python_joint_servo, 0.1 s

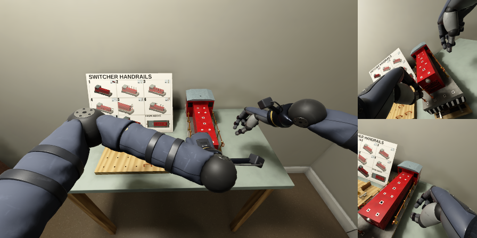R joints 71 71 -71 117 -111 50 -122, 535 -231 977, 4 42 -90, 100 0 5, 4, tips 15 32 125, 16 60 125, 6 43 74, -10 40 66, -21 39 59. L joints 85 0 -97 114 32 -111 113, 453 -86 950, 32 0 -95, -94 -10 -32, 0, tips 15 -39 125, 17 -52 126, 6 -44 67, -10 -41 60, -22 -40 54. Torso joints 657. Base. Camera 135 -2 1377, 76 -2 -65, -2 -100 0
right.servo_j([1.238, 1.243, -1.234, 2.050, -1.934, 0.875, -2.123])
right.gripper.move(0.004)
right.move_thumb(0.015, 0.032, 0.125)
right.move_index(0.016, 0.060, 0.125)
right.move_middle(0.006, 0.043, 0.074)
right.move_ring(-0.010, 0.040, 0.066)
right.move_little(-0.021, 0.039, 0.059)
left.servo_j([1.483, 0.008, -1.691, 1.992, 0.550, -1.930, 1.967])
left.gripper.move(0.000)
left.move_thumb(0.015, -0.039, 0.125)
left.move_index(0.017, -0.052, 0.126)
left.move_middle(0.006, -0.044, 0.067)
left.move_ring(-0.010, -0.041, 0.060)
left.move_little(-0.022, -0.040, 0.054)
torso.move(0.657)
base.move(0.000, 0.000, 0.000)

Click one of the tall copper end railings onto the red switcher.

right.servo_j([1.236, 1.244, -1.235, 2.050, -1.937, 0.872, -2.122])
right.move_thumb(0.015, 0.032, 0.124)
right.move_index(0.015, 0.060, 0.125)
right.move_middle(0.006, 0.044, 0.074)
right.move_ring(-0.010, 0.040, 0.067)
left.servo_j([1.522, 0.005, -1.691, 1.995, 0.591, -1.924, 1.981])
left.move_thumb(0.017, -0.048, 0.122)
left.move_index(0.017, -0.049, 0.124)
left.move_ring(-0.011, -0.041, 0.059)
torso.move(0.658)
